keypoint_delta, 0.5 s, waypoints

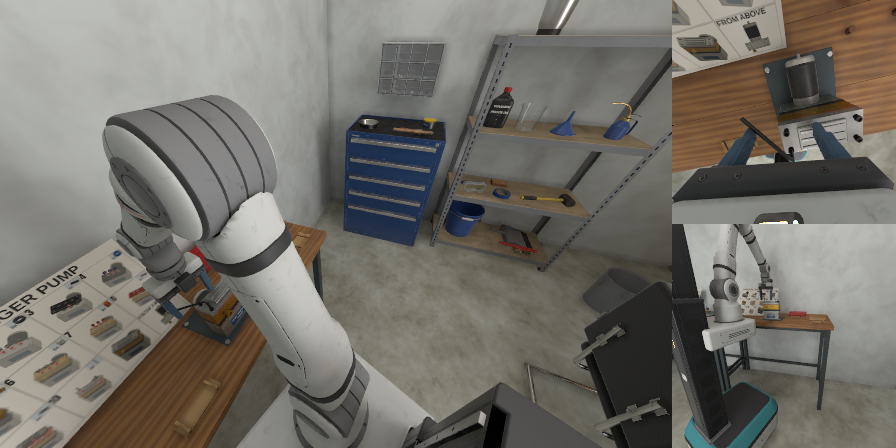R -372 527 321, 1 100 -1, 47 0 88, 81. Base. Head -51 40. Camera 1496, 0 64 77, 100 0 0

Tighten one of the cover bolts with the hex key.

R508500532469500527523500473 B499500500
